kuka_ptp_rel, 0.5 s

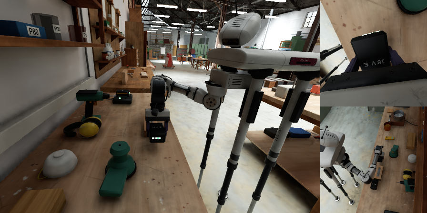R joints 36 98 -76 121 -75 89 -3, 603 201 81, 0 14 -99, 100 -1 0, 72. Torso joints 607. Camera 678 800 465, -13 -92 -37, -99 12 5

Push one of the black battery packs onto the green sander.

PTP_REL {A1 -16.70, A2 5.02, A3 -0.77, A4 -17.60, A5 1.17, A6 2.06, A7 3.34}
GRIP(61.9)
